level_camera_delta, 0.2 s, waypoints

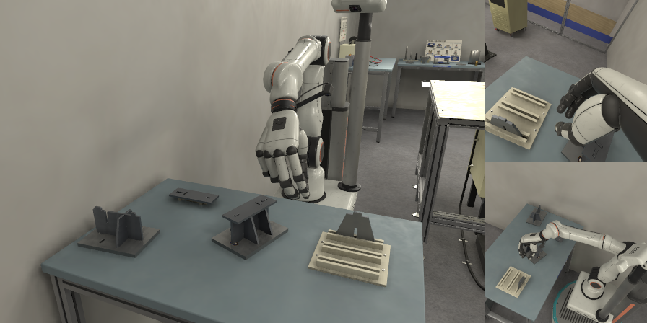R 138 398 824, 27 95 -12, -40 0 -92, 16, tips 21 48 177, 34 85 178, 9 85 178, -14 57 93, -30 56 84. Base. Camera 547, -1 37 93, 100 2 0

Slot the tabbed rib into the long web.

R551506498499500497501t500500500m500500500r500500499l500500500 B500500500
